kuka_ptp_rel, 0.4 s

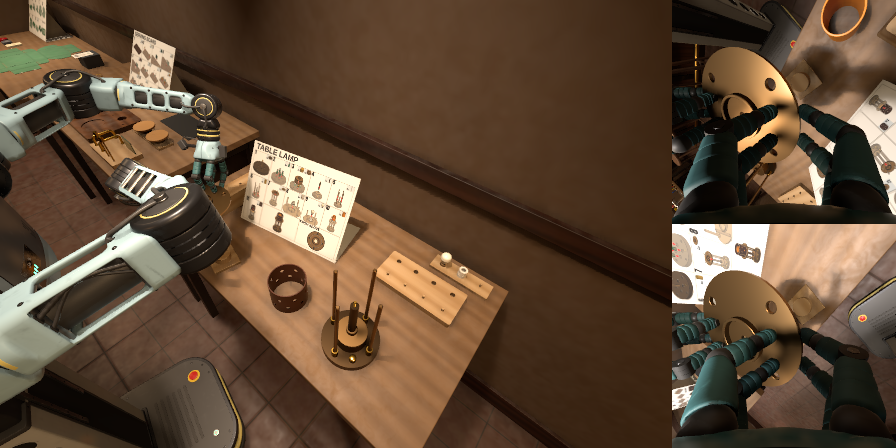R joints 101 2 -106 108 -111 61 71, 377 138 270, 33 31 -89, -65 -61 -45, 21, tips 19 -15 129, 19 22 131, -19 22 131, -19 -13 128. L joints 92 50 -101 84 -63 87 74, 467 224 270, -32 -31 -90, 66 61 -44, 19, tips 19 21 131, 19 -14 129, -19 -15 129, -19 21 131. Torso joints 787. Base. Camera 338 -548 857, 42 55 -72, 81 -59 2

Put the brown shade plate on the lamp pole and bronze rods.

R: PTP_REL {A1 3.13, A2 1.24, A3 5.02, A4 0.10, A5 5.66, A6 3.51, A7 -3.03}
R: GRIP(5.7)
R: SET_index({index_x 0.0, index_y 1.0, index_z 0.5})
R: SET_middle({middle_x 0.0, middle_y 1.1, middle_z 0.1})
R: SET_ring({ring_x 0.0, ring_y -1.1, ring_z 0.4})
L: PTP_REL {A1 3.50, A2 0.55, A3 2.23, A4 0.69, A5 1.75, A6 4.58, A7 2.29}
L: GRIP(3.9)
L: SET_middle({middle_x 0.0, middle_y -1.1, middle_z 1.4})
